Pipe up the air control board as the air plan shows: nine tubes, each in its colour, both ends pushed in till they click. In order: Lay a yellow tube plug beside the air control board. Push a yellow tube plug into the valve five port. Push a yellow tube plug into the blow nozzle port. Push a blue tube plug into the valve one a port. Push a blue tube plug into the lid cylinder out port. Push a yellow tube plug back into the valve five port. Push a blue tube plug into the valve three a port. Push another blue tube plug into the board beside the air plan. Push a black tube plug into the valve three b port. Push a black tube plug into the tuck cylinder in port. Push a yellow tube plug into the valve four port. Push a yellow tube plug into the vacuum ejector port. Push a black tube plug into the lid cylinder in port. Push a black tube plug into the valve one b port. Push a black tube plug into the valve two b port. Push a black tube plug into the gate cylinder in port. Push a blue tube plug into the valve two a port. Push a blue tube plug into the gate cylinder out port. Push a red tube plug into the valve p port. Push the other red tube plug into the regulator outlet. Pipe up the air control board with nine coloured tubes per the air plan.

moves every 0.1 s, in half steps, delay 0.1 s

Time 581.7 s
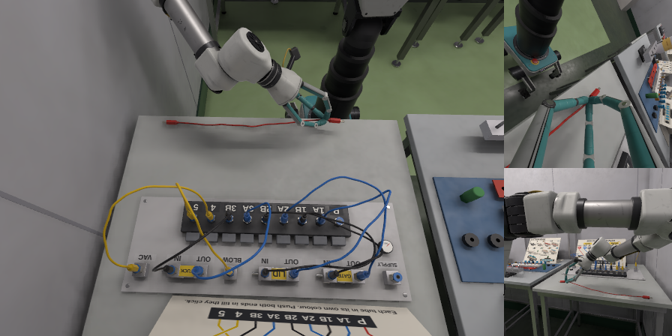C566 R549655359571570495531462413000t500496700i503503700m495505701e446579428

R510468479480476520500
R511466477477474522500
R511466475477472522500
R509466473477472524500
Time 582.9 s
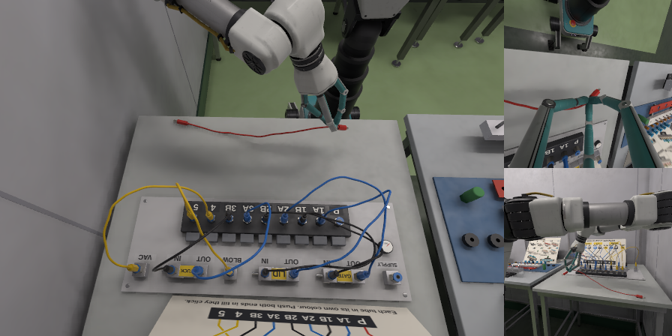C566 R551643345544589489579456456000t500496700i503504700m495505701e449573405

R507484473475474523500
R507486475475472523500
R507486475475472523500
R507486475475472523500
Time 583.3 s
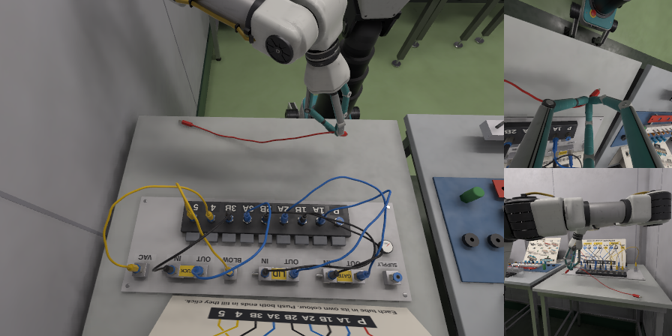C566 R551641340534592483589462475000t500496700i503504700m495505701e452570397

R507490475475472523500
R505492474475474521500
R505492472477474524500
R505490472477472524500
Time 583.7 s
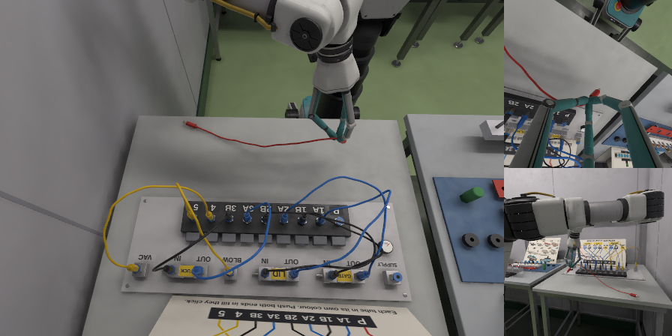C566 R551639333525593474596474497000t500496700i503504700m495505701e455566390

R505492470475472523500
R503494470475472523500
R503492470475472523500
R506492466475472523500
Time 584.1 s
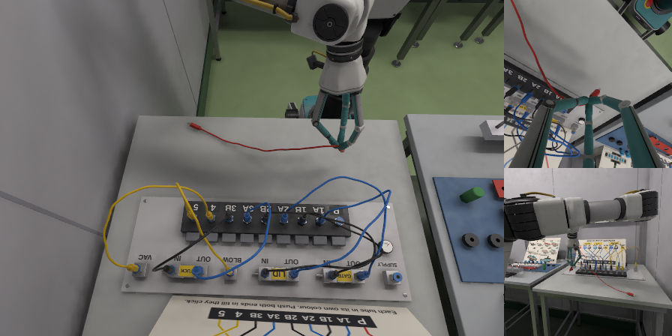C566 R551639328518592465598486514000t500496700i503504700m495505701e458564386

R506492462475472523500
R505492458475472523500
R504490452475474523500
R500488446475474521500
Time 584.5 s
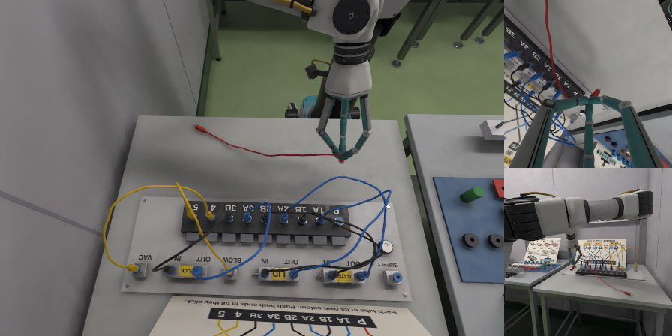C566 R551637321513588455595502531000t500496700i503504700m495505701e460563381

R495486435475472521500
R493482425477472522500e505494494
R492484414477474522500e507492491
R496488409480478520500e512492483
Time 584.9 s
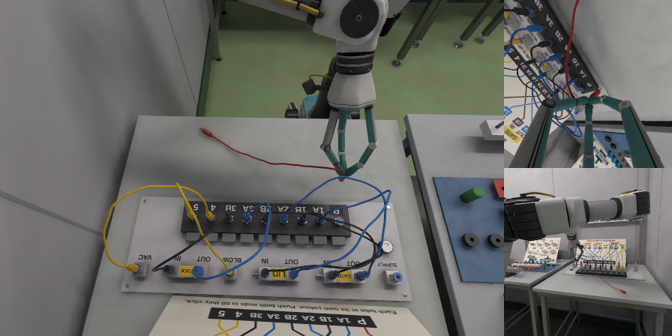C566 R550634307510582444587520545000t500496700i503504700m495505701e463561378

R500500413
R505510422
R507516438
R507516455
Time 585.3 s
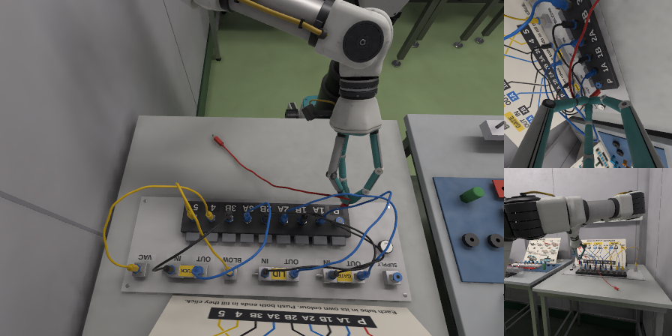C566 R550636292509580441583527549000t500496700i503504700m495505701e467561373

R505508474
hold
hold
hold
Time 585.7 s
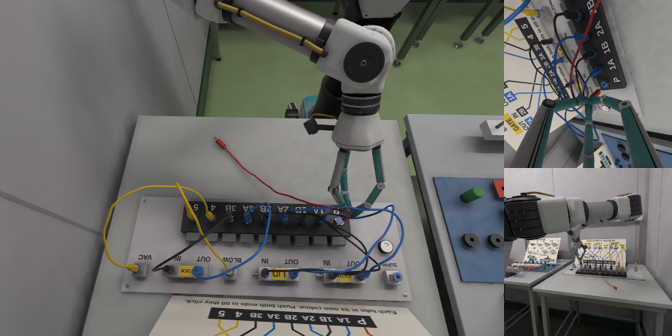C566 R550637289509580440583528549000t500496700i503504700m495505701e468562371

hold
R502500502498498500500
R502506504496498502500
R501510508494498501500
R503510508494500503500
R503510508494500503500
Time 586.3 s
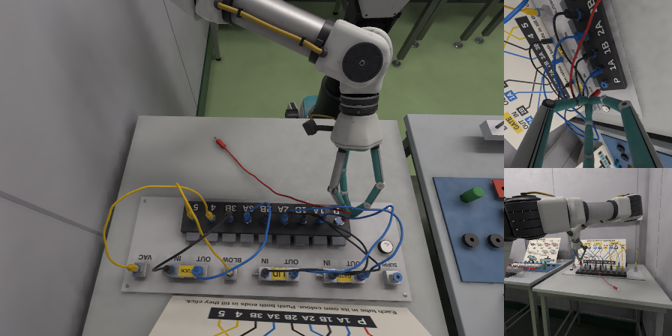C566 R550638289509579439582529549000t500496700i503504700m495505701e467563371

R503512510494500503500
R503512508
R501508506496500502500
hold
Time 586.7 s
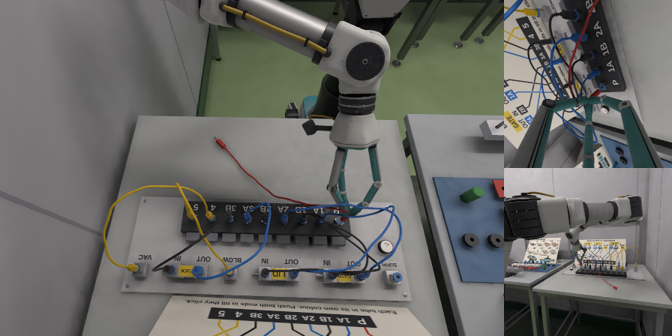C566 R550640290508577436582532548000t500496700i503504700m495505701e467564371

hold
hold
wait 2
R502498504
hold
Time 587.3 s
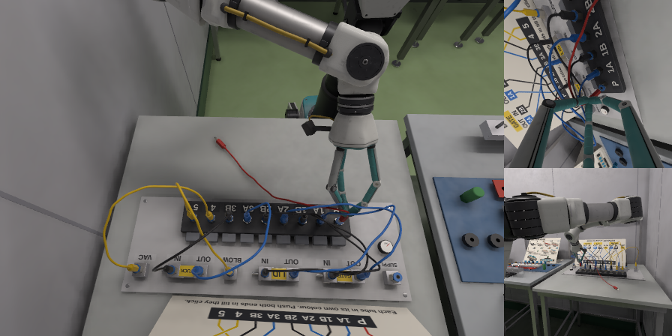C566 R550641290508576435582532548000t500496700i503504700m495505701e467564371

hold
R502498502
R502500502e498496504
R502502500
R502504500
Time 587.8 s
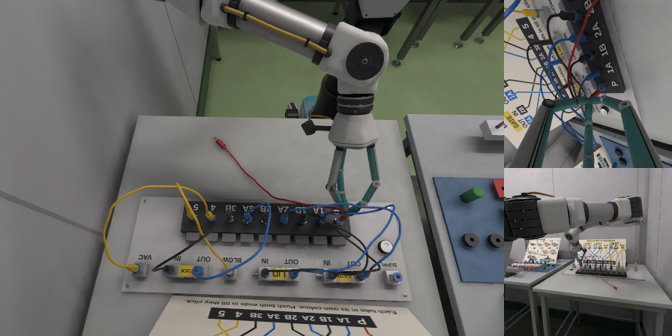C566 R550641291508576435582532548000t500496700i503504700m495505701e467564371

hold
R502504502
R502504502
R502504502
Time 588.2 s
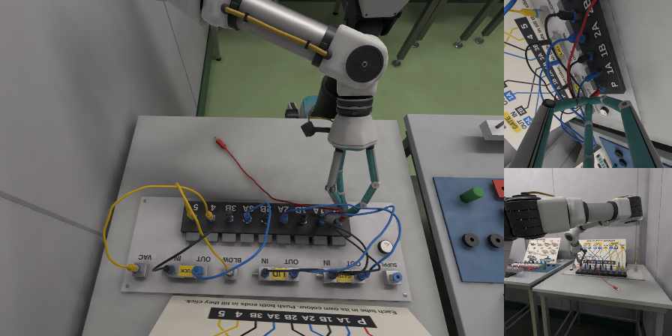C566 R550642290508576435582532548000t500496700i503504700m495505701e467564371

R502504502
R502504502
R502506502m515489493
R502506502t500514494i486490493m518488491
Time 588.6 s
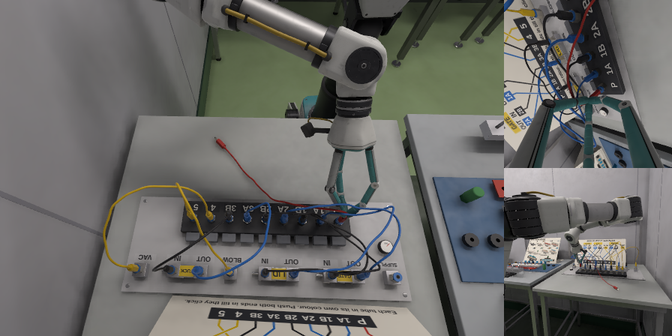C566 R550643290508576435582532548000t500496700i503504700m495505701e467564371

R502506502t500516494i484489492m520487490
R502498502t500518493i481487490m523485488
R502496502t500519492i480486489m524484487
hold
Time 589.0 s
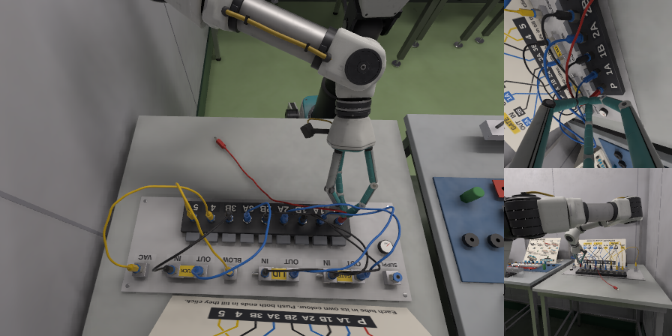C566 R550643290508576435582532548000t500496700i502504699m496505701e467565371

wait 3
Rt500514495i485489493m518487491
R502498502t500511496i490492495m514490493
R502500502
R502502504
R502504504
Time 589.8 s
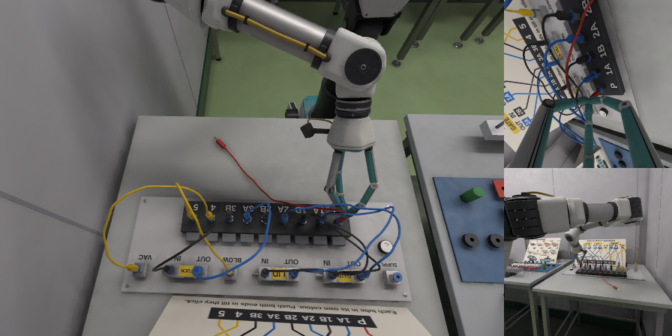C566 R550643290508576435582532548000t500496700i502504699m495505701e467565371

R502504504
R504506502
R504506502t500513495i487490494m517488492
R504508504t500515494i485489492m519487490
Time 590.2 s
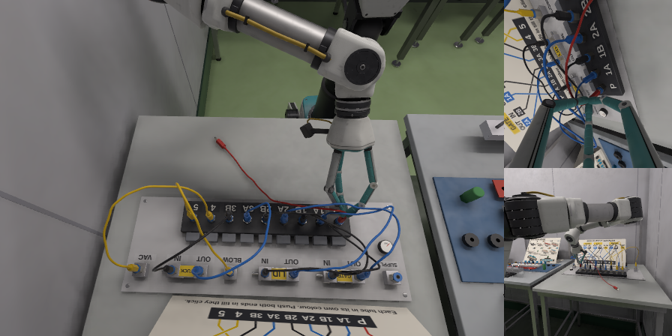C566 R550643291508576435582533548000t500496700i502504699m495505701e467565371

R502508504t500517493i482488491m522486489
R502510504t500519492i480486489m524484487
R502510502t500521491i478485488m526483486
R502512502i477484487m527482485
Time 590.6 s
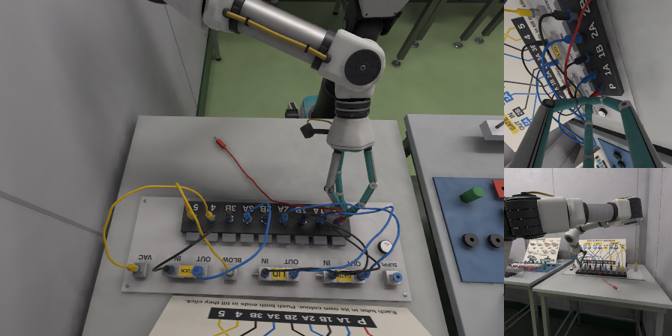C566 R550644291508575435582533548000t500496699i502504699m496504701e467565371

R502512502
R500514502
hold
R500514504t500522491m527484486
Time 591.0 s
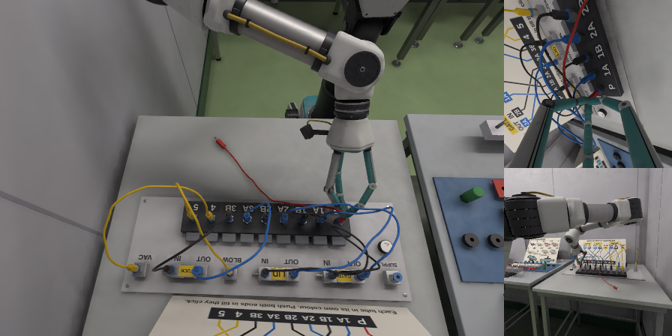C566 R550645291508575435582533548000t500496700i500503698m496503700e467566371

R502514504t500519493i483488491m523487489
R502514504t500513495i490492495m517491493
R500514504t500510497i495494498m512494495
R500514504i494494497m513493495
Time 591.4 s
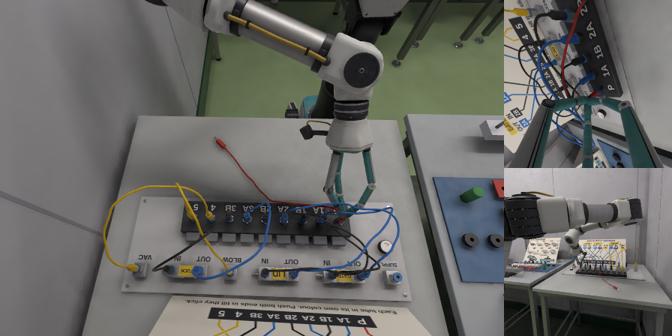C566 R550646291508575435582533548000t500494700i500503698m495502700e467566371

Rt500513496i492493496m514492494
R500512504t500510496i493493496m513494495
R500514502
hold
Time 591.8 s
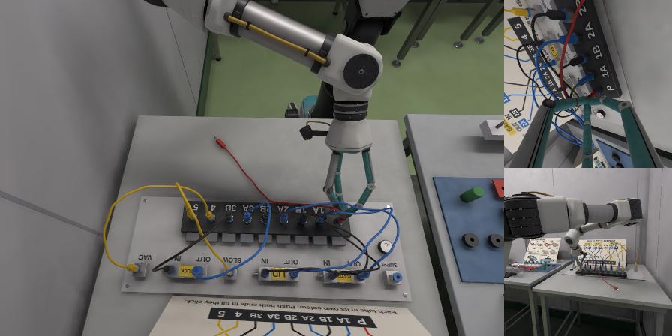C566 R550646291508575435582533548000t500495700i501504699m494501700e467567371

R498514502i494493497
R498514502
Rt500510497
hold
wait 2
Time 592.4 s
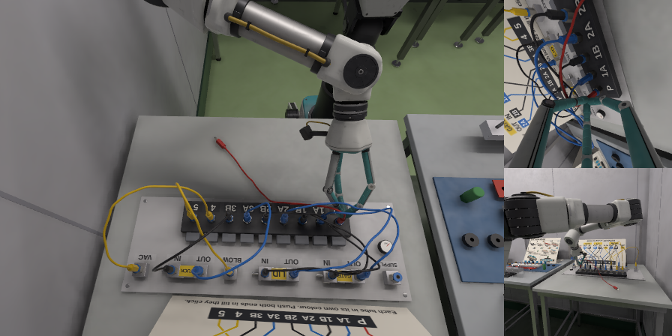C566 R550647291508575434582533548000t500495700i501503699m494500700e467567371

R498514502t500512496i492493496m515495495
R500516502t500513495i491492495m516494494
Rt500514495i490491495m518493493
R500518504t500515494i489490494m519492492
Rt500516494i488490494m521491492
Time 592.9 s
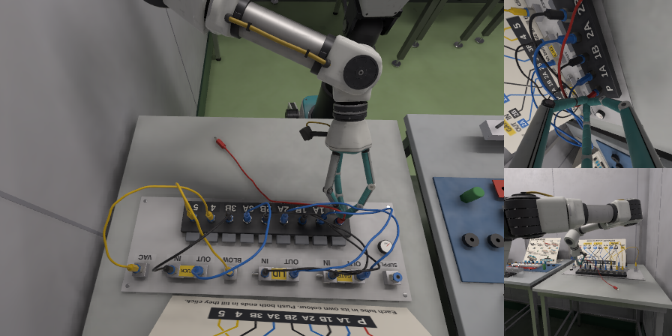C566 R550647291508575434582533548000t500494700i500503698m494500700e467567371

R498516504t500518493i487489493m522491491
R498518504i486488492m524490490
Rt500520492i485488491m525489489
Rt500521491i484487491m526489488
R498518504t500522491i483487490m528488487
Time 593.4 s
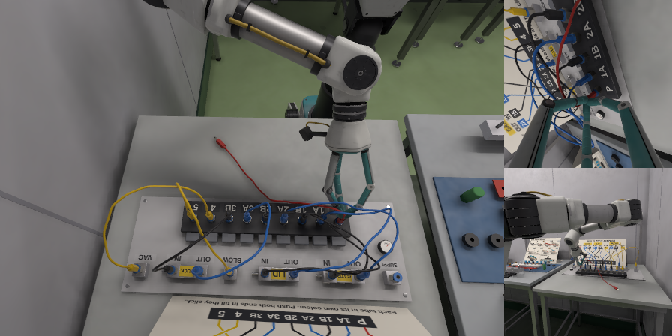C566 R550647291508575434581533548000t500494700i498502698m493500700e467568371

Rt500523490i482486489m529487486
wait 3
R498514504
R498512504
R498508504
R498506502
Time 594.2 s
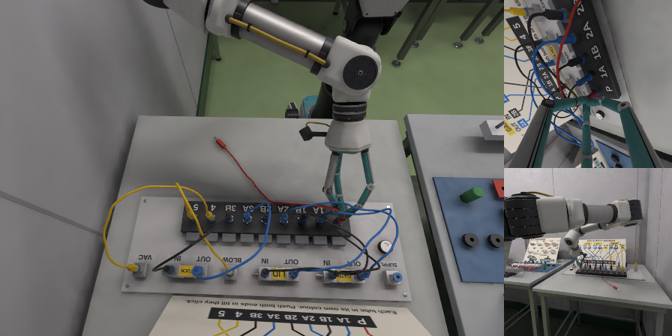C566 R550647292508575434581533548000t500494700i498502697m493500700e467568371

R498504502
R498500502
R498498502
R498494502
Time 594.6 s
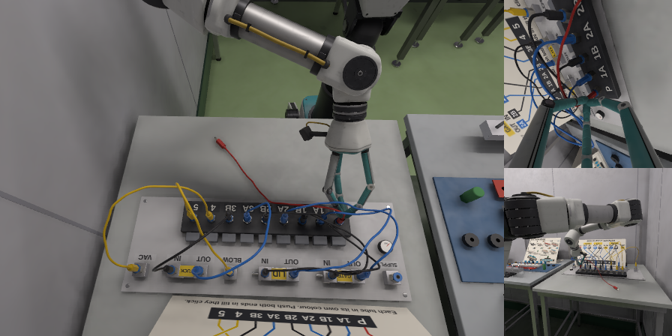C566 R550647292508575435581533548000t500495700i498503697m494500700e467567371

R500494504
R500492504
R502490504
R502490504e498490504
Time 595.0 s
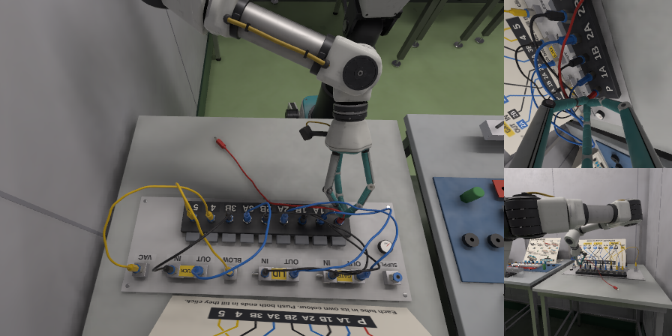C566 R550647292508576435581532548000t500498699i497505697m495500700e467567371

Rt500514494i488485493m522491490
Rt500515494i487484492m524490489
Rt500516493i486483491m525489488
Rt500518492i485482490m526488487
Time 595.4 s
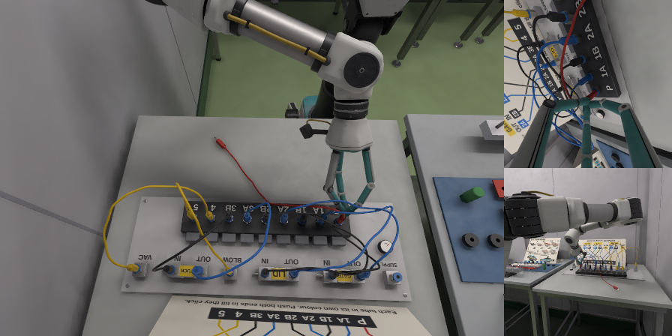C566 R550646292508576435582532548000t500499698i495507697m495499700e467566371

Ri484482489m527488486
Ri484484490m527488487
R500498502t500510495i492489494m519493491
R500500502t500495499i506498499m503502497
R500500504t500485501i517504502m492508500
R501500508t500486502i517504503m490509501
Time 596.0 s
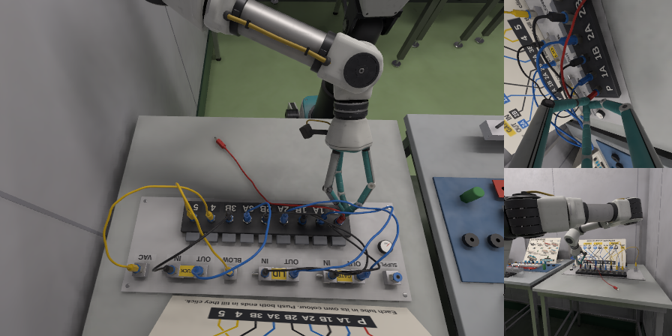C566 R550646292508576435582532548001t500493698i501508697m493502698e467566371

R503498512i512501502m490509501
R502496514i506499501m496503501
R500494516t500499500
R498494516m501499500
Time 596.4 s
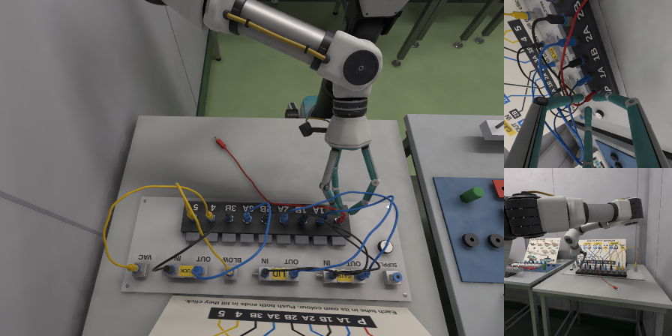C566 R550646294508576435582532548020t500484700i514509699m485509700e467566372

R498494516
R500494516
R500494516
R502494516
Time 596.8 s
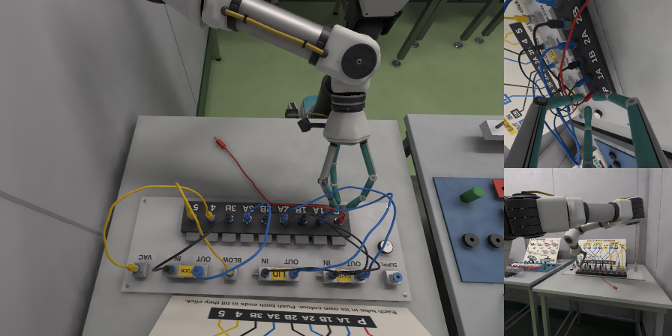C566 R549645296508576435582532548020t500484699i514509700m485509700e466566373

R500494516
R500494516
R500494516
R500494516
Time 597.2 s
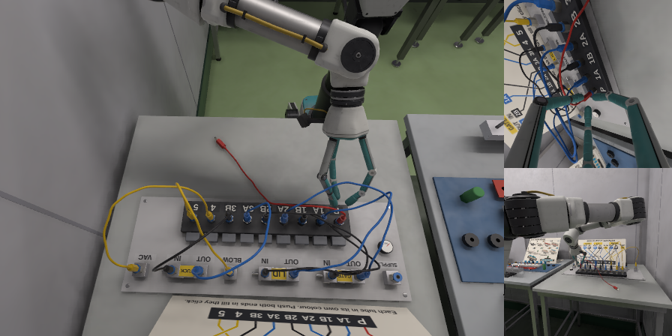C566 R549645298508576435582532548020t500484699i514509700m485509700e465566374

R500494516
R500494516
R500494516
R500494516
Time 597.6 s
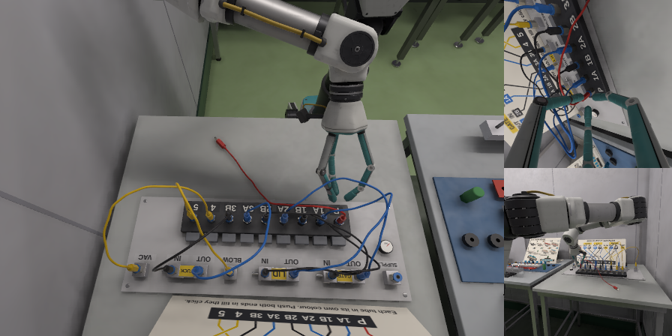C566 R548644300508576435582532548020t500484699i514509700m485509700e464566375

R500494516
R500494516
R500494516
R500494516
